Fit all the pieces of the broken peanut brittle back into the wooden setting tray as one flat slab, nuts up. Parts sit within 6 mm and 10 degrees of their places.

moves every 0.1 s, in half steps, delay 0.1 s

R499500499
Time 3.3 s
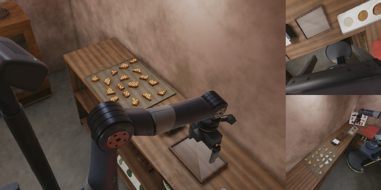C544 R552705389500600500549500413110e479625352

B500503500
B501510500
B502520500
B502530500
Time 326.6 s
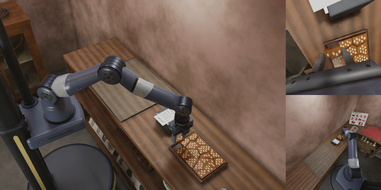C544 R542764443500600499583501556050e467671463

R497522500
R497516500
R497512500
R499508501
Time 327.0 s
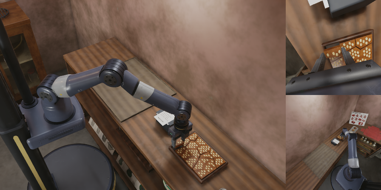C544 R542770443500600499582500557050e468674462

R500504500
R500502500
R499502501
hold
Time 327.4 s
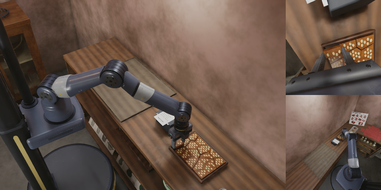C544 R542772443500600499582500557050e468675462

hold
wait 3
R497498503
hold
hold
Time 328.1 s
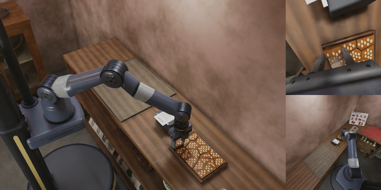C544 R542772443500600499582500557050e468675462

hold
R496498498
R495500497
R495500497
R493498498
R494498500
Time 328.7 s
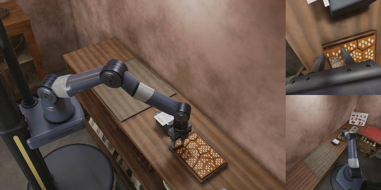C544 R541772443500600499582500557050e468674462

R497502500
hold
R499502499
hold
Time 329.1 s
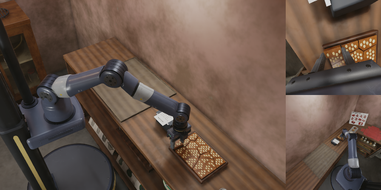C544 R541773443500600499582500557050e468674462

R499502499
hold
hold
hold
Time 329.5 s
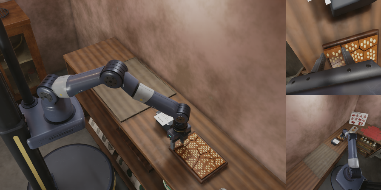C544 R541774443500600499582500557050e468675462

R499498501
R500500503
R501500504
R500500503
R499500501
R499502501
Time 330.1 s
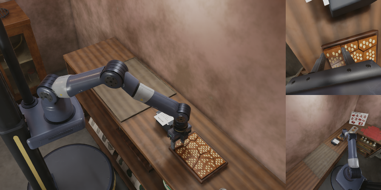C544 R541774443500600499582500557050e469675462

R500502500
R499502499
hold
hold
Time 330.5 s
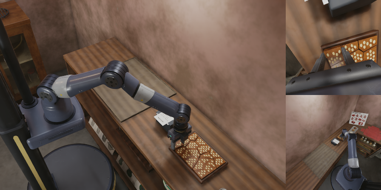C544 R541775443500600499582500557050e469676462

hold
R499498501500500500509
R500500500
hold
R497500500
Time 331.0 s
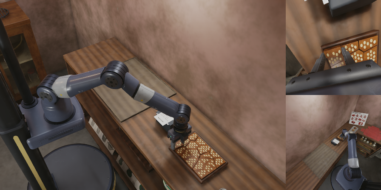C544 R541775443500600499582500557050e469676462

hold
R499498501500500500514
R500498500500500500509
hold
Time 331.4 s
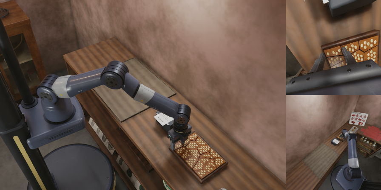C544 R541775443500600499582500557059e469676462

hold
R497498500
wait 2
R497496500
R497490500
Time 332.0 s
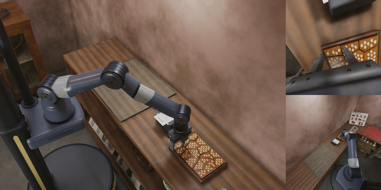C544 R541775443500600499582500557060e469676462

R497480500
R497472500
R499462501
R500452503500500500540
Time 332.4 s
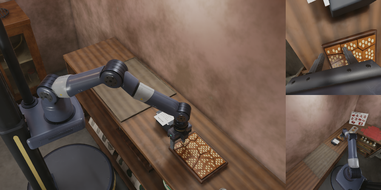C544 R541772443500600499582500557060e468674462

R497440497500500500540
R494432490500500500540
R494426478500500500536
R495420470
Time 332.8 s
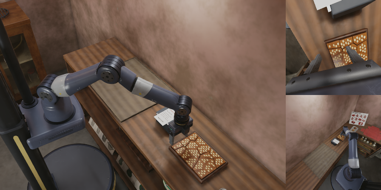C544 R541759442500600499582500557083e465668462

R492416461
R491414454
R490420450
R492428449
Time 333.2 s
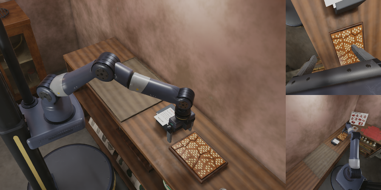C544 R540741434500600499582500557110e461664459

R491438454
R491446460
R492454464
R493462471
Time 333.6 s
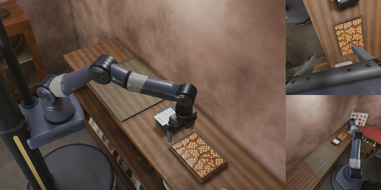C544 R538727423500600499582500557110e459664455

R494470478
R495474483
R495482488
R496488493
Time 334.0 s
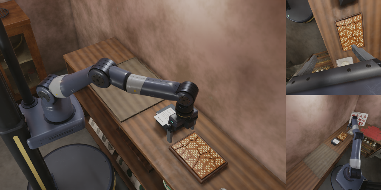C544 R537720418500600499582500557110e460666452

hold
hold
hold
hold
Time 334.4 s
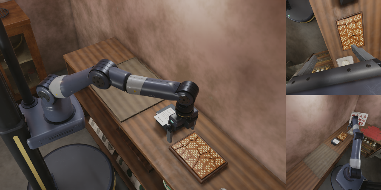C544 R537719417500600499582501557110e460666451

hold
hold
hold
hold
